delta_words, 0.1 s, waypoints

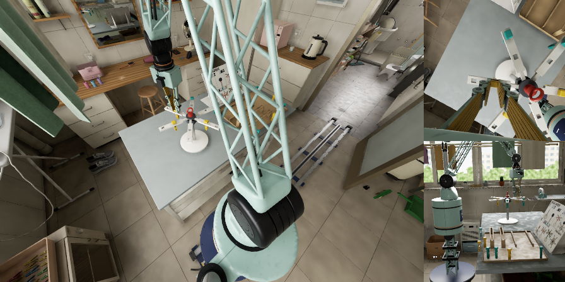R -216 540 669, 0 100 2, 88 1 -48, 21. Base. Camera 1643, 0 79 61, 100 0 0

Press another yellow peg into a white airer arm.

R right 1 down 1 tipaway 0 open 14 B500499500
